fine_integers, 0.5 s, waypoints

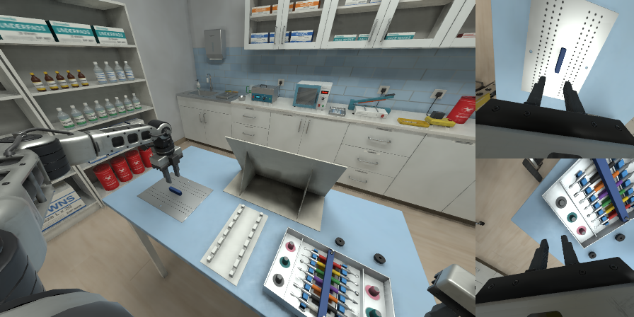R 346 -258 129, 0 1 -100, 53 85 1, 26. L 447 508 114, -1 0 -100, 100 1 -1, 36. Base. Camera 119 40 538, 74 38 -55, 46 -89 0
34579,-25793,12903,-8680,-30185,-90,2598,44672,50838,11404,-22058,-22327,73,3562,0,0,0

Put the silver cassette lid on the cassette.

33053,-32955,14970,-11664,-29174,-52,2598,45414,53528,5125,-22597,-21821,-35,3562,0,4,-2
